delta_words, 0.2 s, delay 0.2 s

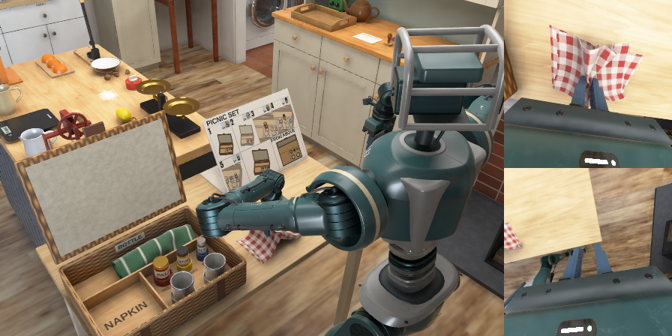R 428 869 1304, -6 100 7, 78 1 63, 24. L 71 1046 1066, 0 100 1, 79 -1 61, 10. Base. Camera 1102, 1 60 80, 100 -1 0

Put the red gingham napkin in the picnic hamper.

R right 0 L up 61 tipaway 0 close 5 B500500500
